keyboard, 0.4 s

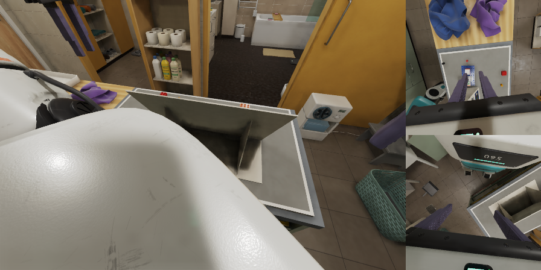R 208 98 32, 0 100 0, -58 0 82, 128. L -379 175 519, 0 100 0, 20 0 98, 34. Base. Head 54 49. Camera 490, 0 75 66, 100 0 0

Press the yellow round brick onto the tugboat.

L> d52 f42 w30 e2
